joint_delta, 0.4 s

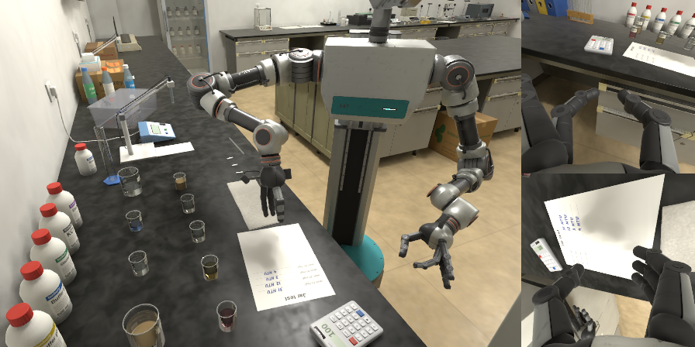R joints 74 63 -99 130 48 -60 -128, 544 -258 100, 39 19 -90, -81 -40 -44, 73, tips 0 -46 145, 23 44 147, 0 44 147, -23 44 147. L joints 1 28 -29 113 42 -25 76, 582 134 36, 71 -66 -26, -67 -74 6, 26, tips 0 23 144, 23 -103 129, 0 -21 146, -23 -103 129. Torso joints 694. Base. Camera 1310 -126 706, -84 -20 -51, -22 97 -1

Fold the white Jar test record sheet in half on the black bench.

R500500500500500500500501t500499500i500500500m500500500r500500500 L490468557480674474665501t500499500i500500500m500500500r500500500 B500500500
